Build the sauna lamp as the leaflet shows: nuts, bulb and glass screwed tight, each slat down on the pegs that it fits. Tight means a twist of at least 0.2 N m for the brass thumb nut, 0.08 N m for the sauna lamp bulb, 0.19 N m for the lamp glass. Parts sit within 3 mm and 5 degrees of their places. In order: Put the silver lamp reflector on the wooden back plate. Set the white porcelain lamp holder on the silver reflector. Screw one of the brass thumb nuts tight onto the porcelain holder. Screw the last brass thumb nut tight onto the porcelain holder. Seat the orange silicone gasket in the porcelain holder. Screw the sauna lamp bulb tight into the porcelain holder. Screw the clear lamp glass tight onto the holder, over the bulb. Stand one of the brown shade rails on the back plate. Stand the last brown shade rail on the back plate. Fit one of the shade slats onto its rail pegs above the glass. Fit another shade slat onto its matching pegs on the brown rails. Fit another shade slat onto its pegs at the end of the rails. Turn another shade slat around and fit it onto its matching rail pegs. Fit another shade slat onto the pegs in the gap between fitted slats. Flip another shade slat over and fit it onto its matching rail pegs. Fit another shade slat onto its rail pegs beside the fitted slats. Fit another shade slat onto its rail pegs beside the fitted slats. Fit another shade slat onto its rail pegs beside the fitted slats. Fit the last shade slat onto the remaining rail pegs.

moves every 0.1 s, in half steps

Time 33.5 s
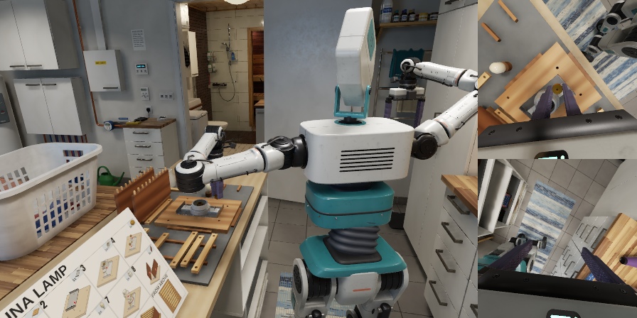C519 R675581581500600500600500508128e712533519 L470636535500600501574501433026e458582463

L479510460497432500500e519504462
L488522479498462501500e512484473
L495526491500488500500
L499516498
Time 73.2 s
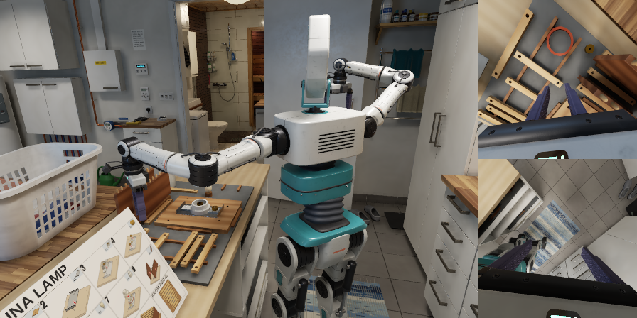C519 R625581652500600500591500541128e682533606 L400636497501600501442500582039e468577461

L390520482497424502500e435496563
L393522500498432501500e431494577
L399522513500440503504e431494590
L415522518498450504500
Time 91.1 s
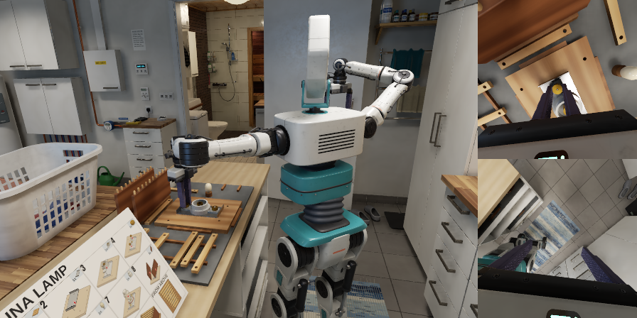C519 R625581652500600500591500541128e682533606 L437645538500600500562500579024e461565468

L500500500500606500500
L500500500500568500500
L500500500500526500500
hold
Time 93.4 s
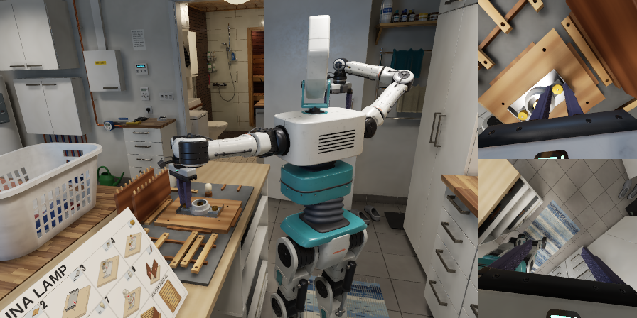C519 R625581652500600500591500541128e682533606 L437645538500600500422500563030e461564468

L500500500500388500500
L500500500500388500500
L499500498500388500500e500504500
L500500500500388500500
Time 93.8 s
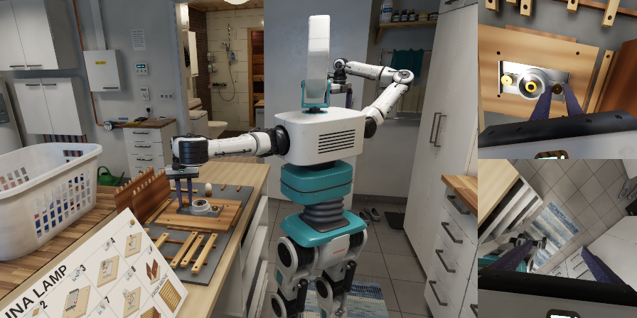C519 R625581652500600500591500541128e682532606 L437645538500600500402500481030e461565468

L500500500501388502500
L500500500501388502500
L500500500500388500500e500500500
L500500500500388500500
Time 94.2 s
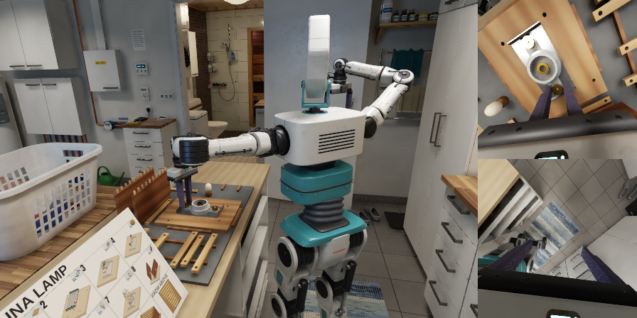C519 R625581652500600500591500541128e682533606 L437645538500600500451500413030e461564468

L500500500500388500500
L500500500500388500500e500498500
L500500500500388500500
L500500500500388500500e498502501
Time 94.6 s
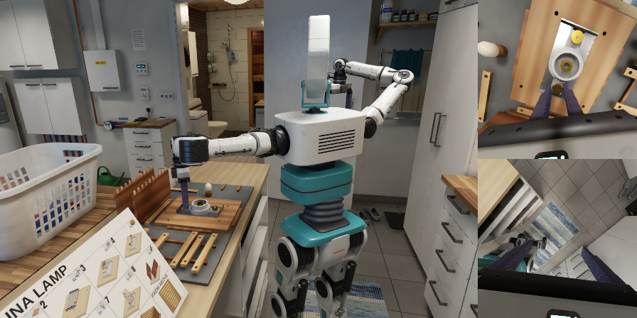C519 R625581652500600500591500541128e682533606 L437645538500600500534500406030e461563468

L500500500500388500500
L500500500500410500500
L500500500500454500500
hold
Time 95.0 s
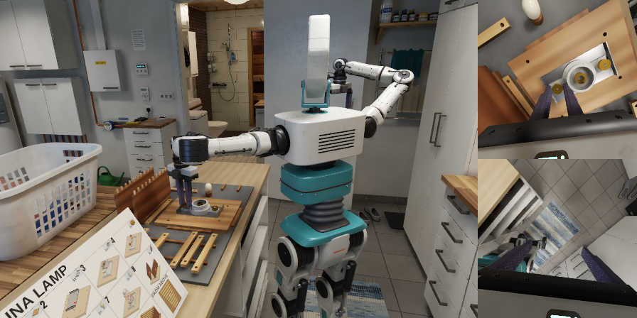C519 R625581652500600500591500541128e682532606 L437645538500600500583500445030e461563468

hold
hold
L500500500500500500485
hold
hold
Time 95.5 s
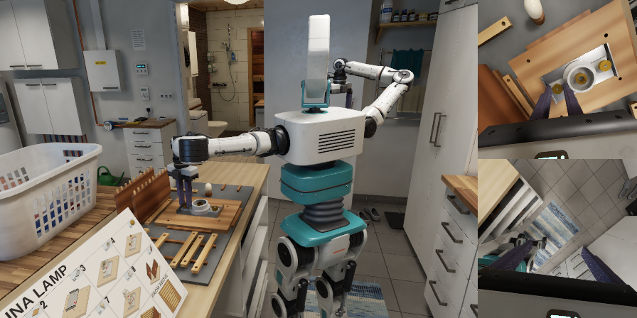C519 R625581652500600500591500541128e682532606 L437645538500600500584500445028e461563468

hold
hold
hold
L500500500500518500500
L500500500500564500500e500504500
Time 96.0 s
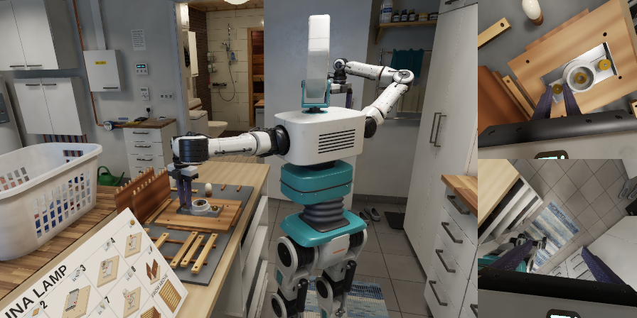C519 R625581652500600500591500541128e682532606 L437645538500600500580500441026e461563468

L500500500500600500500
L500500500500610500500
L500500500500612500500e499506498
L500500500500612500500
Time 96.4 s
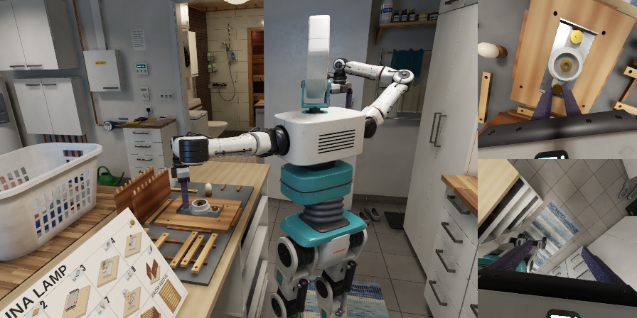C519 R625581652500600500591500541128e682532606 L437645538500600500512500401026e461564468

L500500500500612500500
L500500500500612500500
L500500500500612500500e500506500
L500500500500612500500
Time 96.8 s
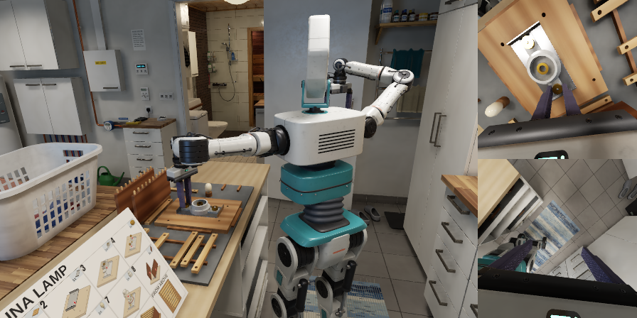C519 R625581652500600500591500541128e682533606 L437645538500600500432500426026e461564468

L500500500500612500500
L500500500500612500500e498504501
L500500500500612500500
L500500500498612501500
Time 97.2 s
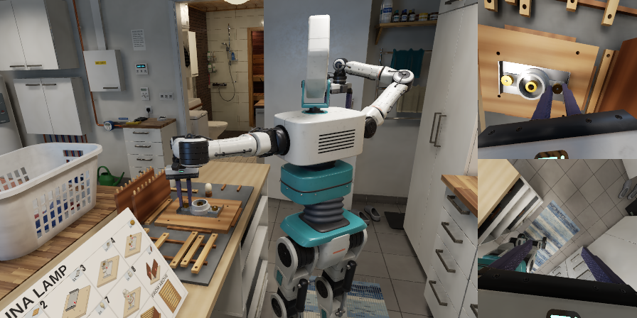C519 R625581652500600500591500541128e682532606 L437645538500600500400500504025e461565468

L499500498498612501500e498506501
L499500498500614500500
L499500498500614500500
L499500498500612500500
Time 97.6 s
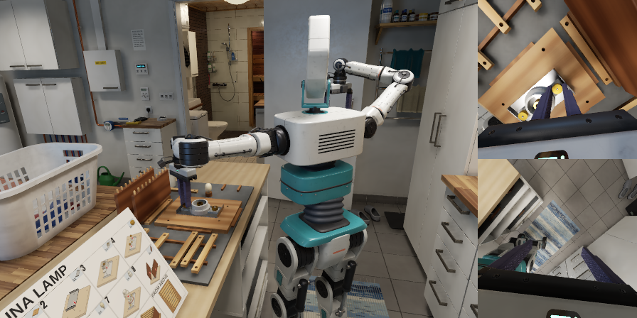C519 R625581652500600500591500541128e682533606 L437645538500600500439500579025e461565468

L499500498500612500500e500504500
L499500498500612500500
L497500500500612500500
L497500500500612500500
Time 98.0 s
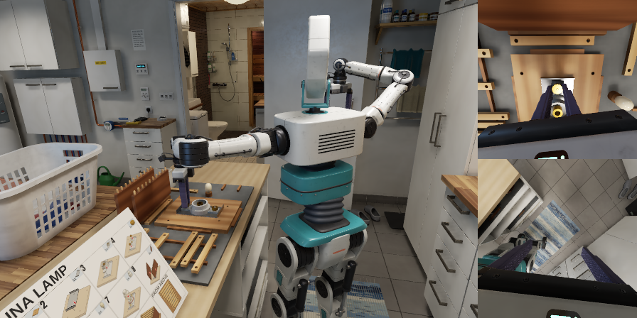C519 R625581652500600500591500541128e682533606 L437645538500600500521500598025e461565468

L498500501501612502500e500508500
L498500501501612502500
L498500501500594500500
L498500501500550500500
